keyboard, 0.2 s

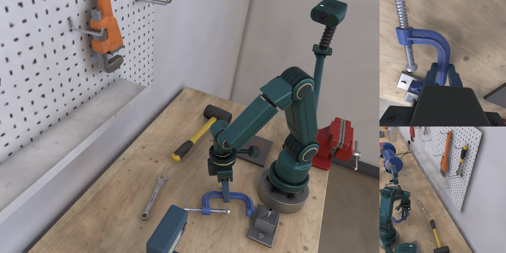R 167 688 561, 21 98 0, 0 0 100, 21. Camera 734, 6 63 78, 100 -9 0

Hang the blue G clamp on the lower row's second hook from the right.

> d1 r15 x21
